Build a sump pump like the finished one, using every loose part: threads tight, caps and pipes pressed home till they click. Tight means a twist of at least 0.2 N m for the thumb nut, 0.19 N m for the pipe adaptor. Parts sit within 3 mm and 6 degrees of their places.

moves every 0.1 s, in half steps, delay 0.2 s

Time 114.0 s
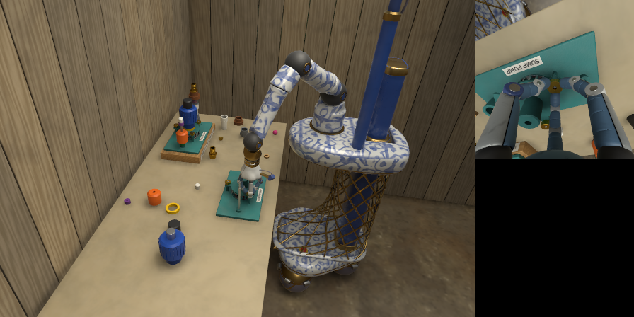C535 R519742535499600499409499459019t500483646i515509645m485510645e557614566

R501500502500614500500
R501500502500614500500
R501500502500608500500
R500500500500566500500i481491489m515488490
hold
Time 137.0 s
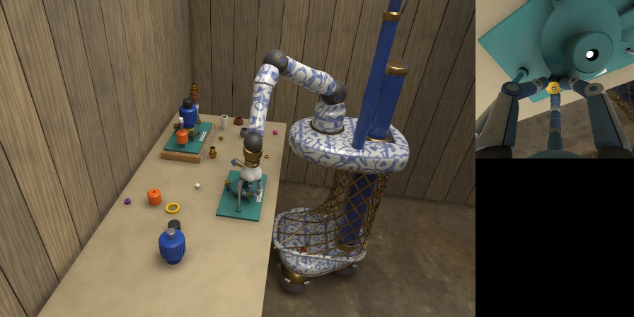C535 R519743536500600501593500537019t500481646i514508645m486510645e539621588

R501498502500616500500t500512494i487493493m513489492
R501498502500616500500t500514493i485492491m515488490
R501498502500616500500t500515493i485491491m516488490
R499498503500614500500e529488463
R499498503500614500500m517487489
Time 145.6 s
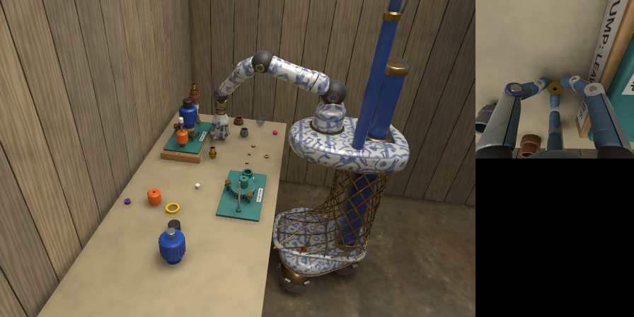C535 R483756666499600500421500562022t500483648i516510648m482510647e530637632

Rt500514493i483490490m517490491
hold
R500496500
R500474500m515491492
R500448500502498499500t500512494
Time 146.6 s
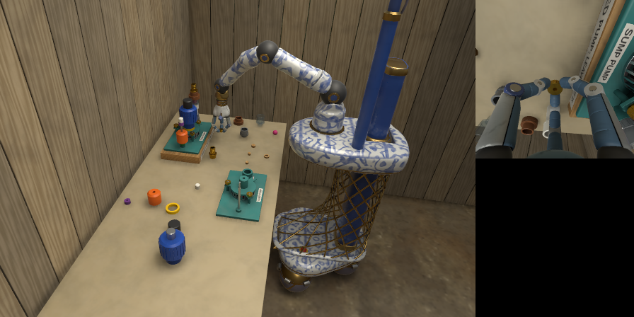C535 R484740661499600500412499547019t500484646i515509646m484510646e535625628

R527484426499410498500
R529486425501410497500
R531488424499410498500
R532490423499410498500
R532490426499412498500e519472481
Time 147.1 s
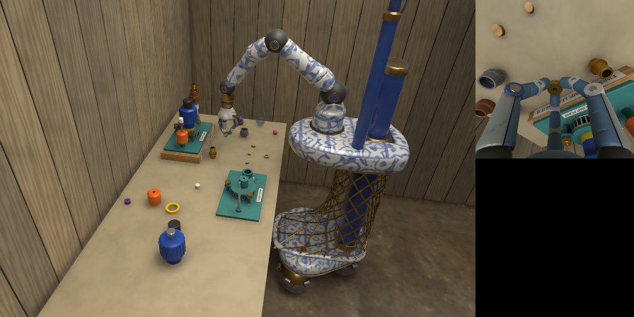C535 R492735641500600500407500464019t500484646i515509646m484510646e542612624

R531488424499412498500i483492491m514490492
R531486422500410500500
R532486426500410500500
R530488427499410498500
R530488427501412497500
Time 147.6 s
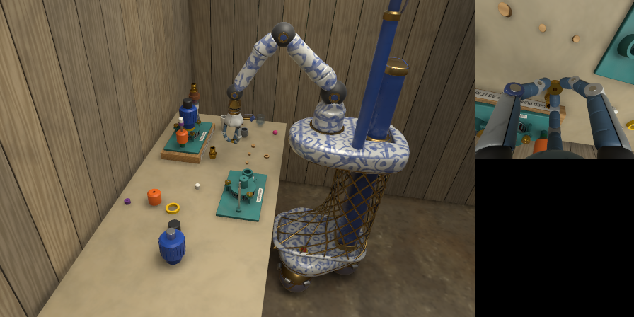C535 R501732620500600500467500406019t500484646i515509646m483509646e548603619

R532488426499412498500
R532488426499412498500
R529488425500410500500
R531488424500410500500
R533488425499412498500i485490491m516491491
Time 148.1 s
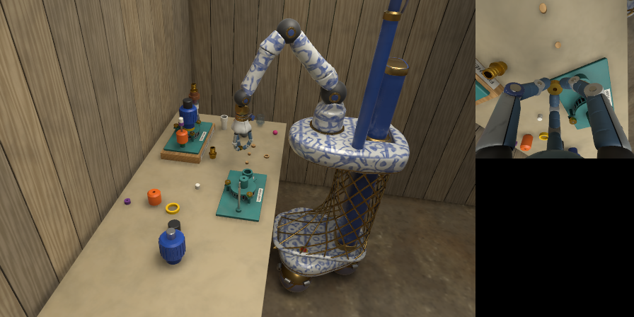C535 R510728600500600501550500414019t500484646i514509646m483509646e553599616

R532488426499412498500
R529488425499412498500
R530490427499412498500e500500481
R529494430500414500500e497502480
R526506439500424500500e488512484
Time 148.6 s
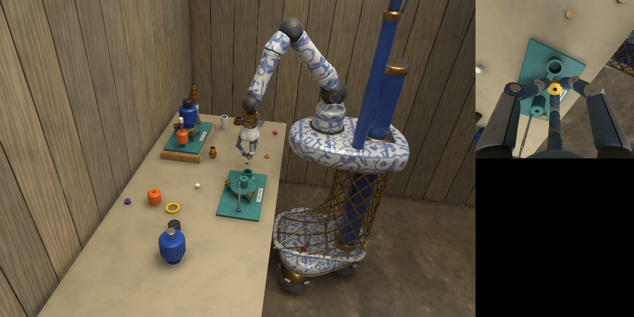C535 R518725579500600501598500482019t500484646i515508646m484509646e554597612

R519522451499440498500e478522483
R510540468497462499500
R506550482498480501500
R503540493
R502524499
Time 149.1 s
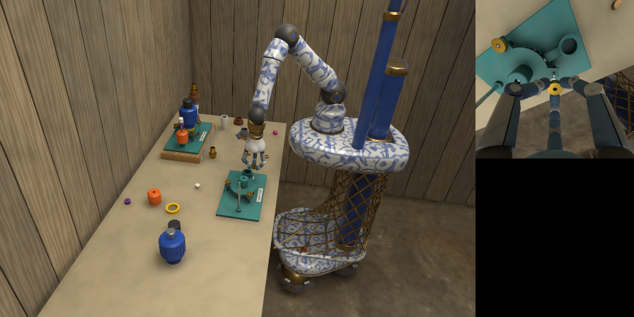C535 R523731566500600501593499537019t500484646i515508646m484509646e550602606

R500514500
R500508500
hold
Ri483492491m514490492
hold
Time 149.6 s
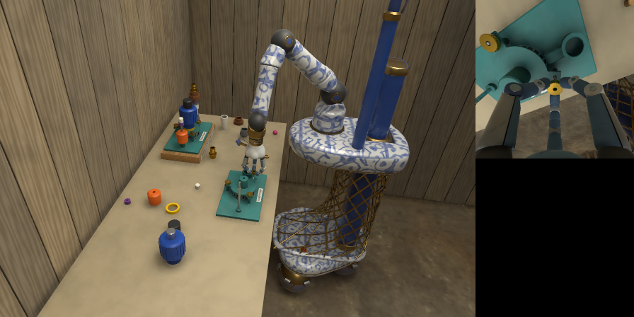C535 R523737565500600501592500539019t500484646i515508646m484509646e546606603

hold
R501508502t500508497i489494494m510494495
R501516502
R498518501
R498518501t500509496m511494495
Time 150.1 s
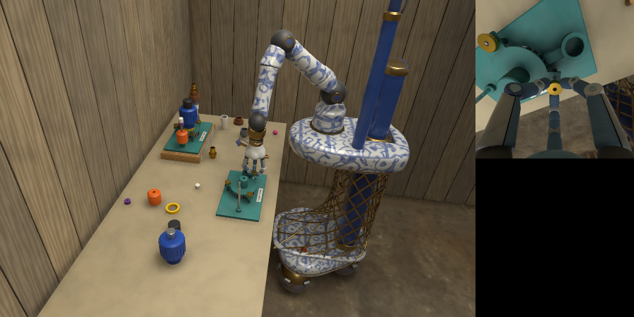C535 R524738566500600501592500539020t500483646i515509646m483509646e546606603

R500516500
R500514500
hold
R500502500
Rt500510495i488492493m513493493
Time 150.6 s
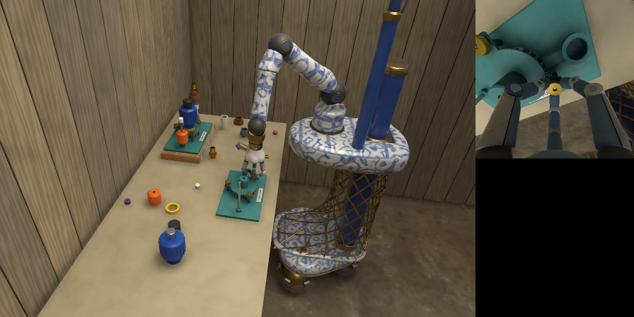C535 R523743566500600501592500539020t500483646i515509646m483509646e544609601

Rt500511495i486491493m514492493
R500502500500508500500t500512494i485490491m516491491
R500502500500548500500
R500502500500592500500m515491492
R500502500500612500500i484492491
R500502500500616500500
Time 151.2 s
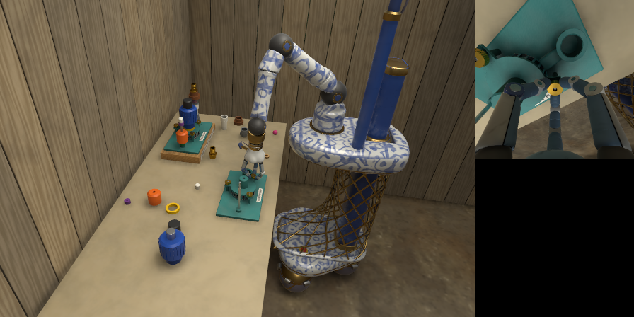C535 R523743566500600501599500514019t500484646i515508646m484510646e544609599

R500502500500616500500
R500500500500618500500
R499500498500618500500
R497502499500616500500i483493491m513489492
R497500499500616500500e517500463
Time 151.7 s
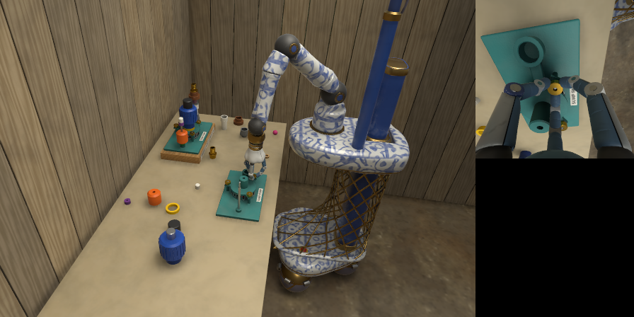C535 R524743566500600500557500418019t500484646i516508646m485510646e549607590

R499500498500616500500
R499500498500616500500
R497500499500616500500m511491494
R498500501500618500500
R498500501500618500500
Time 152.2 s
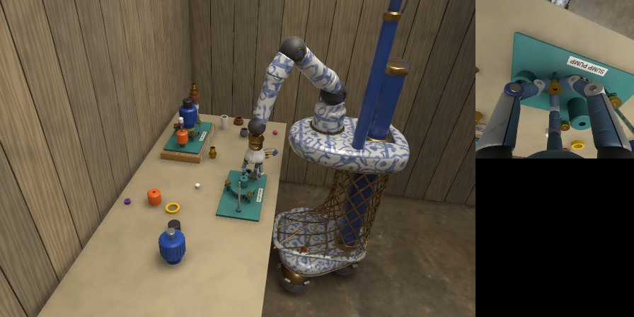C535 R524743565501600500453500412018t500484646i515508646m485508645e553606581

R498500501500618500500
R498500501500616500500
R497500502501616502500
R497500502501616502500e524510459
R498500501500618500500
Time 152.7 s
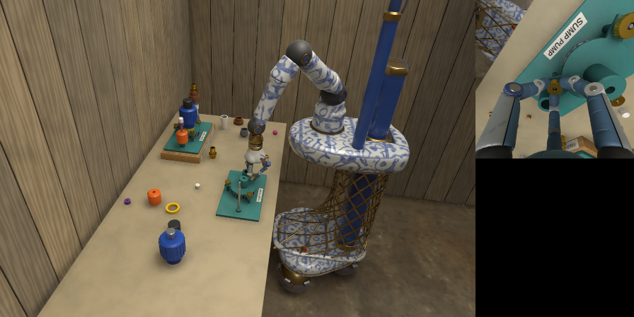C535 R524743565500600499400500502019t500483646i515508646m484508646e558607573

R498502501500618500500i486492492m514494493
R499502503501616502500t500513494
R499500503501616502500
R498500501500616500500
R500502500500616500500
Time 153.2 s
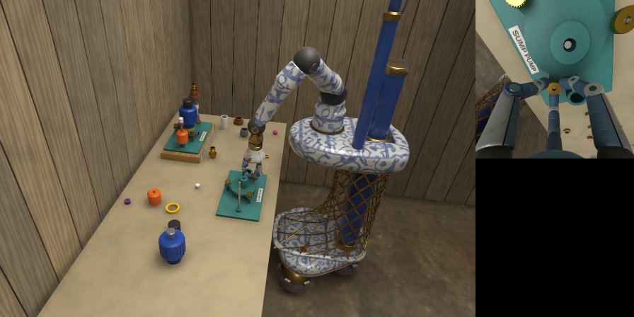C535 R523743565500600500458500591018t500483646i515508645m484507646e564610563

R500502500501614502500e526524458
R498502501501614502500
R498502501500616500500
R498502501500616500500
R500502500502616499500e525528468
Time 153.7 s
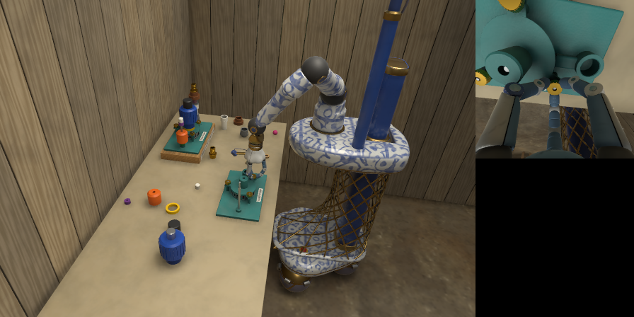C535 R523743566500600500562500579019t500483646i514509646m484509646e570615553

R501502502502608499500
R500500500501566502500t500512494i485490492m516490491
R500502500501522502500
R500502500500504500500
hold
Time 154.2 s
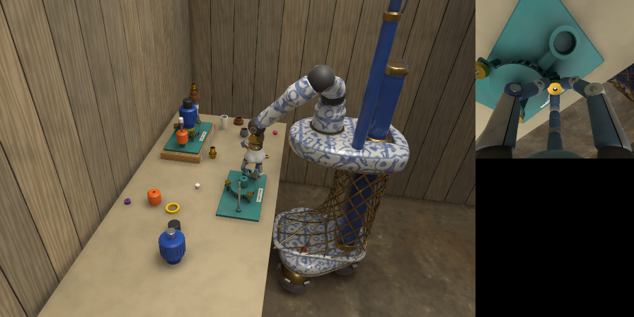C535 R524743566500600501600500505019t500483646i515509646m484509646e576620547

Rt500509496i487493494m511493494
R501500502500496500500t500503499i496497498m504497498
R501498502499486498500t500499500i501500500m499500500
R501494502501446497500t500499500i501501500m499501500
R501490502500406500500t500499500i502501500m499501500e491478520
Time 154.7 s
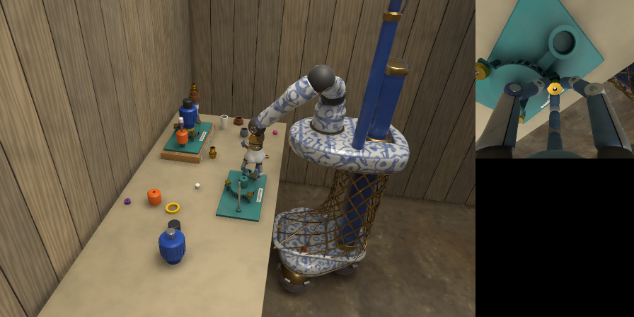C535 R524743566500600501600500507020t500482647i516509646m483509646e576620547

R503488501500388500500t500498500i502501500m499502500
R501488502500386500500t500497499i503501500m498502500
R500494500500384500500m499501500
R500498500500386500500t500498500
R500498500499386498500i501501500m499500500e479482530
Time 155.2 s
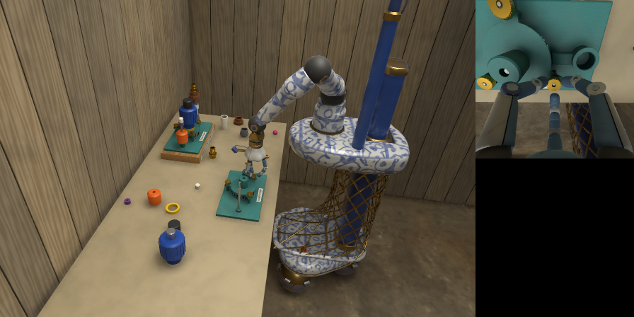C535 R524740566500600501555499584027t500479646i519510646m481511646e573614553

R499498498499386498500t500499500
R499500498500384500500t500499500i501501500m499501500
R498500501500384500500
R499500503499386498500
R500500500499388498500
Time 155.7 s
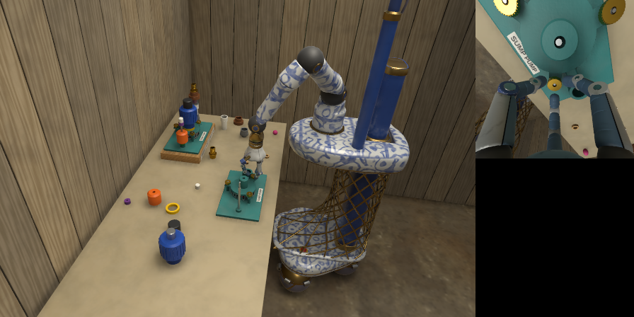C535 R523740565499600501450499586031t500477646i520512646m480511646e567609562

R500500500500386500500
R500498500500386500500
R503500501499386498500
R501500502499386498500
R500498500499386498500
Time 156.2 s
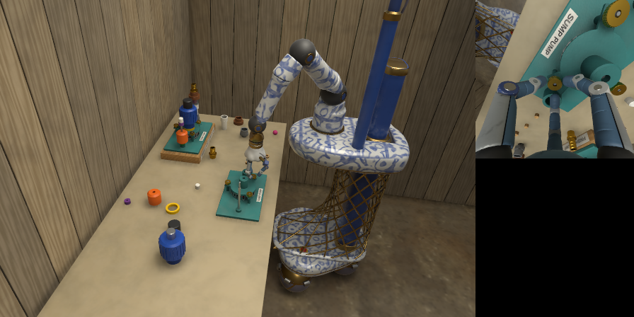C535 R524740565499600500400499495031t500476646i520512646m480512646e561605572

R499498498500386500500e485498526
R500500500500388500500
R500500500500388500500
R500500500499386498500
R501500502499386498500
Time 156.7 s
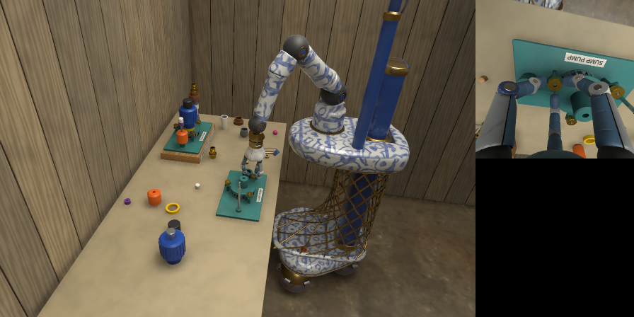C535 R524740565500600500459500409031t500476646i521512646m480512646e556604580

R501498502500386500500
R500498500500386500500
R500500500500388500500e485504528
R500502500500386500500
R501502502500386500500
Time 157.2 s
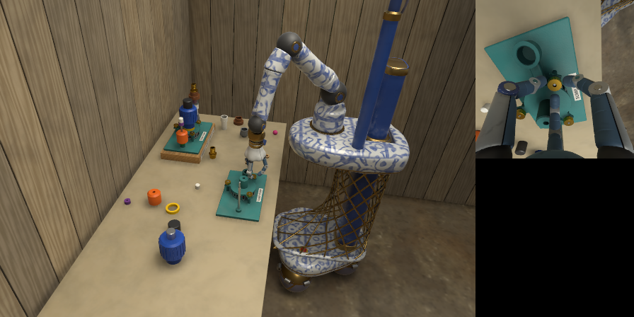C535 R524740565501600500563500422031t500476646i521512646m480512646e551605590

R500506500500388500500
R500508500499386498500
R500508500499394498500e480516529
R499506503498436501500
R500502500498480501500
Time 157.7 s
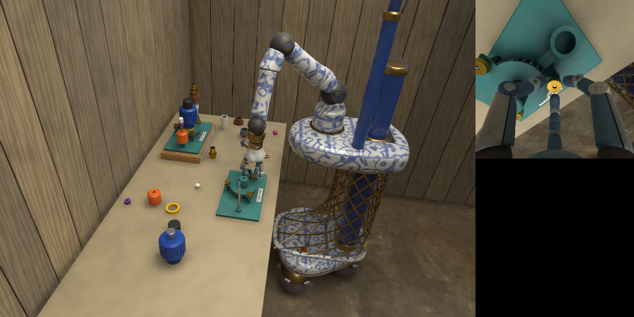C535 R524742566501600501598499520031t500476646i521512646m480512646e545608599

hold
R500500500500500500500
Rt500502500i498499500m502499500
Rt500505500i496498500m504498500
hold
Rt500505500i496498500m504498500
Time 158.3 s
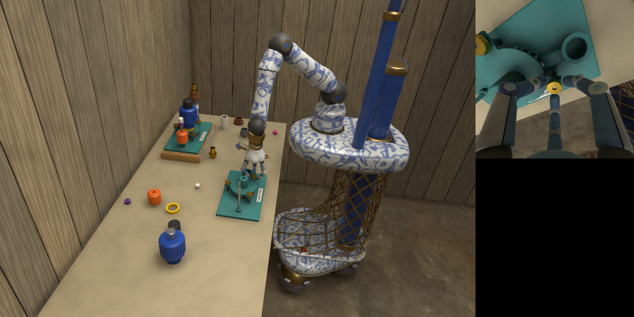C535 R524742566500600501592499538030t500477646i520511646m480512646e544609601

Rt500502499i497498499m503498499
Rt500507497i492495496m509494496
R501500502500508500500t500509496i490494494m511493494
R500500500500550500500t500510495i488493494m513492493
R500498500500594500500i489494494
R500498500500612500500t500511495i488494494m513491493
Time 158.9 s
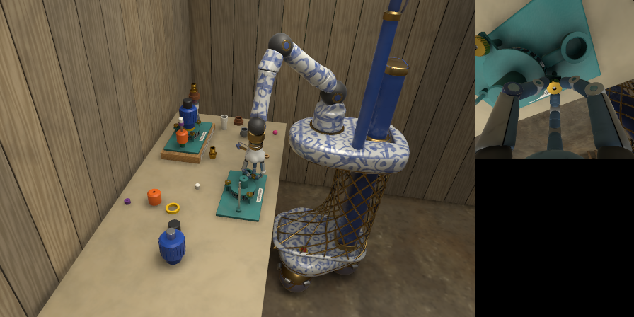C535 R524742566500600501593499536021t500482646i515508646m484510646e544609600

R500498500502614499500t500512494i486493492m514489491
R500498500502614499500t500513494i484493491m516488490
R500498500501614502500t500514493i483492490m517487489
R500498500501614502500
R500498500500616500500
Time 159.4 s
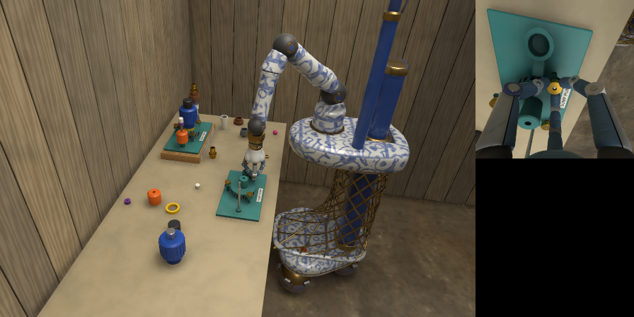C535 R524742566501600500580499440020t500482646i515508645m485510646e548607592

R498498501500614500500
R498498501500614500500
R498498501500614500500e520500464
R498498501500616500500
R498498501502616499500
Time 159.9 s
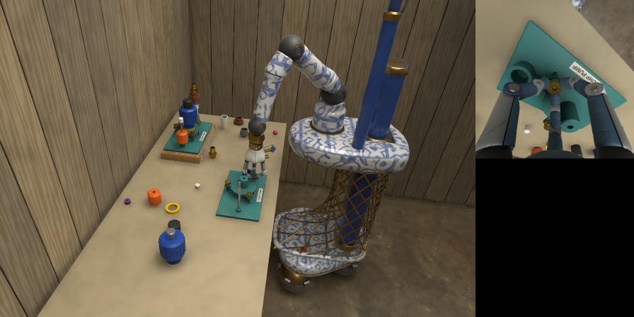C535 R524742565501600499483500401019t500483646i515508645m485510646e553606583

R500498500502614499500
R501498502500614500500
R501498502501614502500
R501498502501614502500
R501498502500614500500
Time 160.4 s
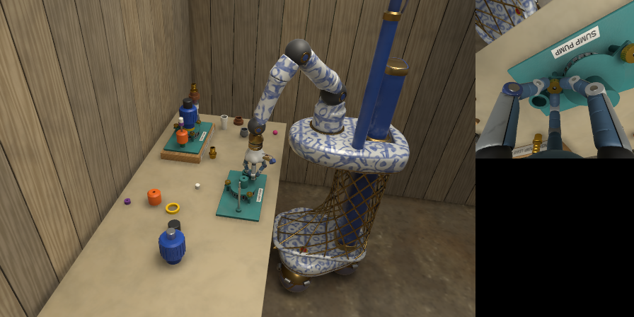C535 R524742565500600499404500471019t500483646i515509645m485509646e558607574

R499500503500614500500
R501500502500614500500
R501500502500614500500
R501500502502614499500e529518456
R501498502503616501500
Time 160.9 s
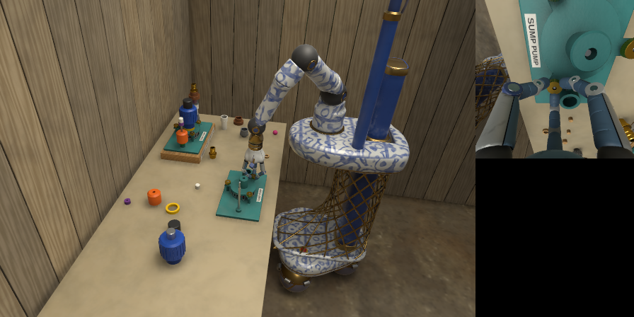C535 R523743565500600500431500573019t500482646i515509645m485509645e563609565

R501498502501614502500
R501498502501614502500
R501498502502616499500
R503498501500616500500
R500498500501614502500e525524468
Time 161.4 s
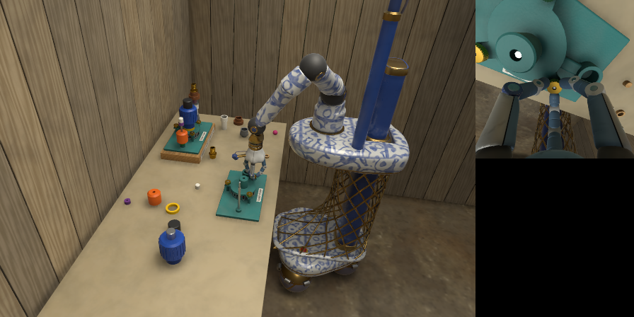C535 R523743566500600500533500594019t500482646i515508645m484508645e570614555

R500498500500614500500
R502500499500606500500
R500500500500568500500
hold
Rt500512494i487493493m515491491
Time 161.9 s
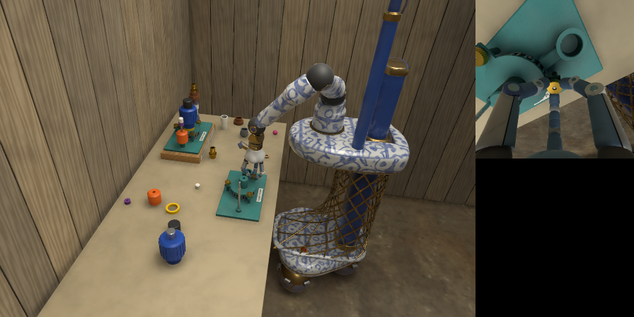C535 R524743566500600500599500516019t500482646i515509645m484508645e575619548

Rt500509496i490495496m512493494
Rt500507497i493496497m509495496
R500498500502498499500t500503499i497498499m503498499
R502498499502488499500t500499500i500500499m499500500
R502496499500448500500t500499500i501500500e497490507
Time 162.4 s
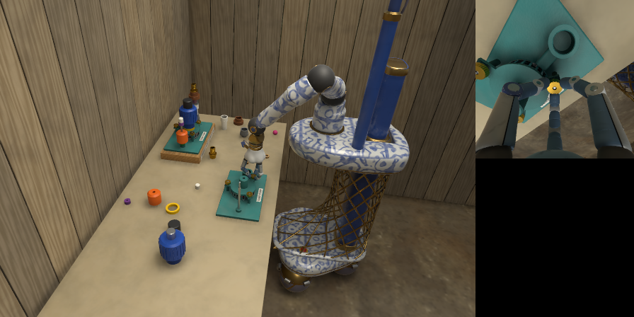C535 R524743566501600500600499506020t500482646i515509646m484509646e575620547

R502492499498406501500t500498499i501500499m499501499
R500490500500388500500i501500499m498501499
R500492500500386500500t500499500m498501500e486476527
R500496500500386500500t500498501i502501501m498501501e484478527
R501498502499384498500t500498501m498502501
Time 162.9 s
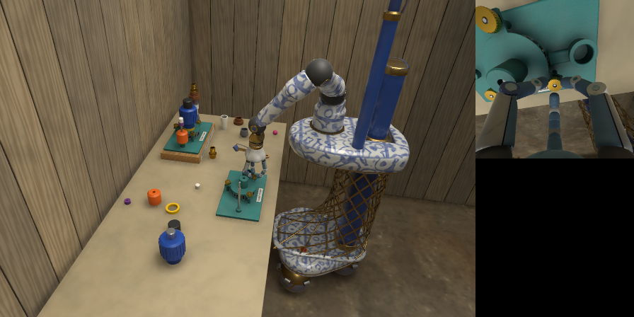C535 R524741565500600501572499570024t500479645i517510645m482509645e574616551

R498498501499384498500i502501502
R498498501500386500500i502501501
R500498500500386500500t500499500
R501500502500386500500
R501500502499386498500e481488533
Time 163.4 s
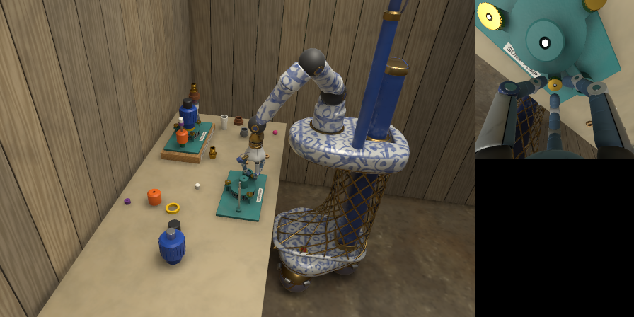C535 R523741565499600501470499595029t500477646i520511647m480511646e568610559

R500498500499386498500
R500500500499386498500
R498500501500386500500
R498498501500386500500
R500498500499386498500
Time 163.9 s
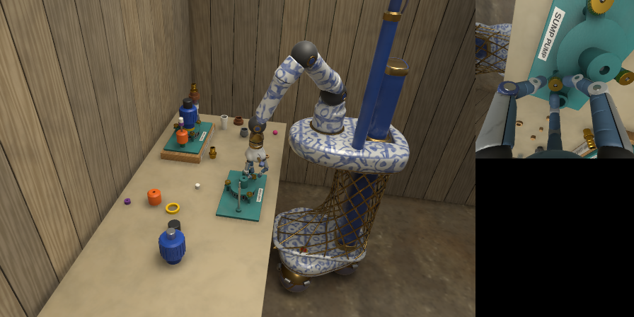C535 R524741565500600500401500517030t500477646i520512647m480511646e562606569

R500500500499388498500
R500500500500386500500
R500498500500386500500
R503498501499386498500
R501500502499386498500
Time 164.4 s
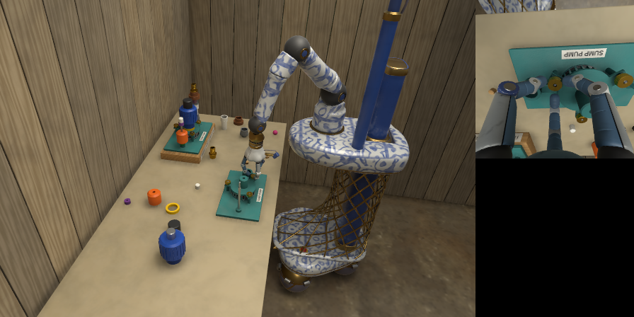C535 R524741565500600500440500420030t500477646i520512647m480511646e557605578

R500500500500386500500e484502524
R500500500500386500500
R502500499500386500500
R500500500500388500500
R500500500500388500500
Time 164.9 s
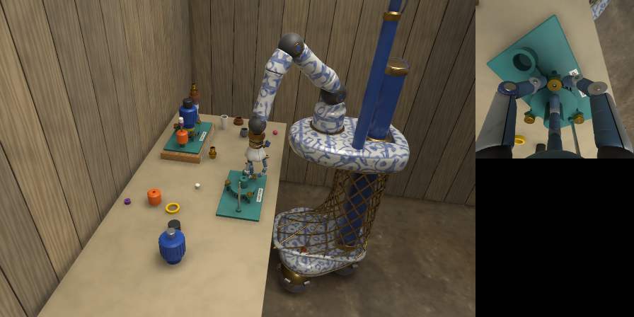C535 R524741565501600500545500411030t500477646i520512647m480511646e552605587

R500504500499386498500
R500506500499386498500
R500508500500388500500e482514528
R501508502498394501500e484512524
R501506502498434501500
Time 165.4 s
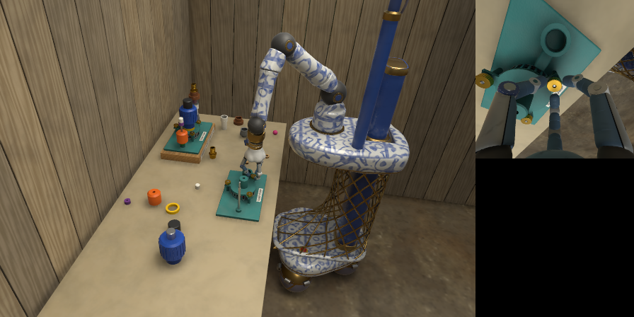C535 R524741566501600501600499499030t500477646i520512647m480511646e546607597

R500502500500478500500
hold
R500498500
Rt500502500i497499500m502499500
Rt500504500i495497500m504498500
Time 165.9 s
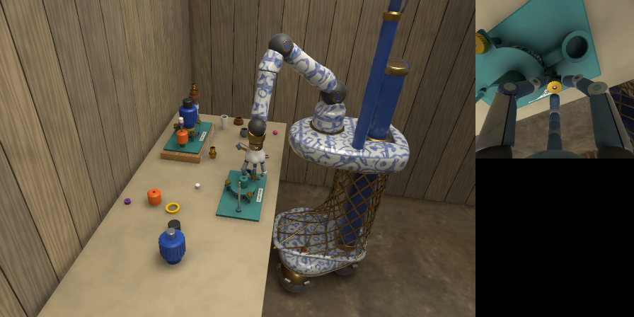C535 R524743565500600501592499538030t500477646i520512647m480511646e544609600

Rt500504500
Rt500504500i496498500m504498500
Rt500502499i496498498m503499499
Rt500506497i491495495m507496496
R500500500500508500500t500509495i487492492m511493493
R500500500500548500500t500510495m512493493
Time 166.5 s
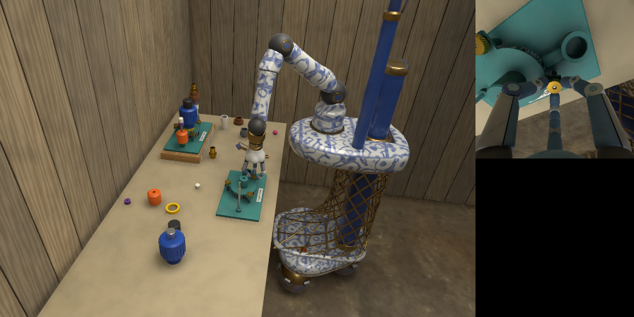C535 R524742566500600501593499538023t500480647i516510647m484510647e544609600

R500500500500592500500
R500500500500612500500t500510496i486493493m512493494
R500498500500614500500t500511495i484492491m513491493
R501498502500614500500t500513494i482491490m515490491
R501500502500616500500i481490489m516489490
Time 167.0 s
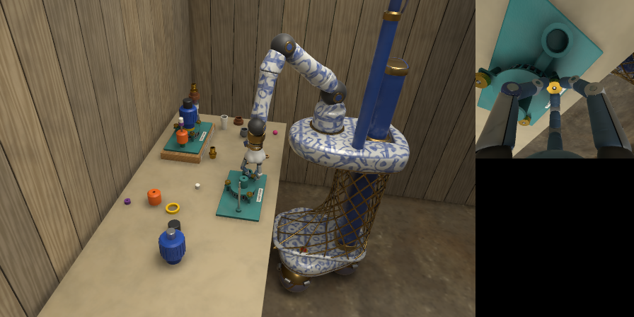C535 R524743566501600500598499480020t500482645i515508646m485509645e546608595

R501500502502614499500t500514493
R501498502502614499500
R501498502503616501500
R501500502501614502500t500512495e522498460
R501498502500614500500i483491490
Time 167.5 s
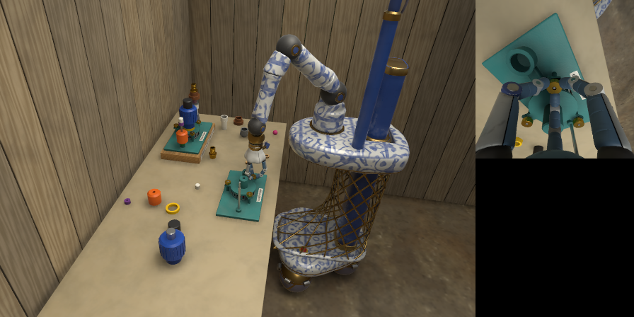C535 R524743565501600500526499403016t500484645i513507645m486508645e551606586

R501498502500614500500t500512494m516489490
R501500502500614500500
R501500502500614500500
R501500502500614500500
R501498502502614499500
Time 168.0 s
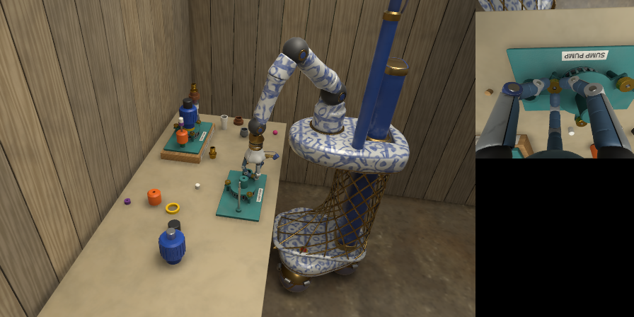C535 R524743565500600499426500433019t500483645i514508646m485509645e556606577

R503498501502614499500
R503500501500614500500e525510461
R501500502500616500500
R503500501501614502500
R503500501501614502500
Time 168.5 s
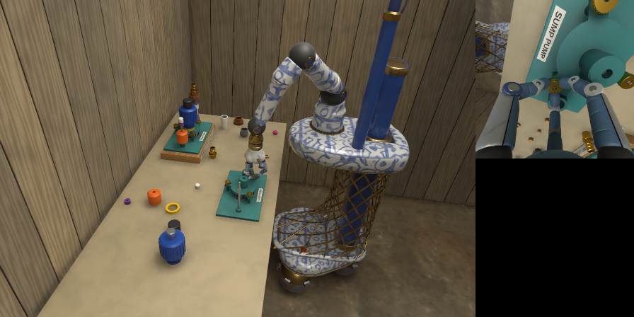C535 R523743565500600500407500536019t500482645i515508646m485509645e561608568

R503500501500614500500
R503500501502614499500i480491489
R502500499502614499500
R502500499500616500500
R503500501500616500500
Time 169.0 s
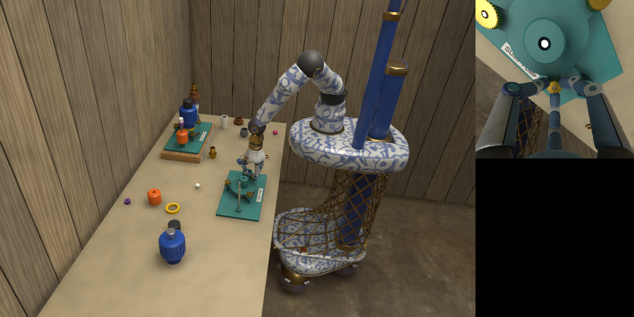C535 R523743565500600501490499599019t500482645i515508646m485509645e568612558

R503500501500614500500e524524464
R500500500500614500500
R502500499502614499500
R502500499502606499500
R502500499501566502500
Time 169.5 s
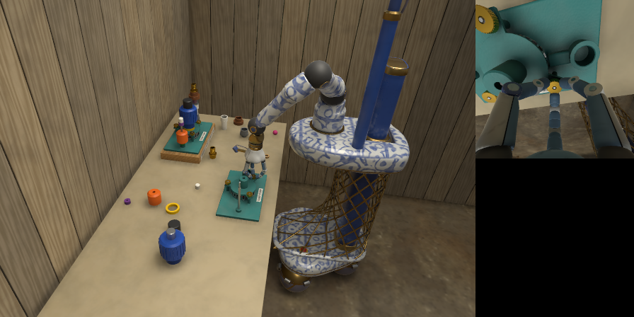C535 R524743566500600500584500554019t500482645i514509646m485509645e573618549

R500500500501522502500
hold
Rt500511495i484492491m514490492
Rt500507497i490495495m508494496
R500500500500498500500t500502499i496498499m503498499
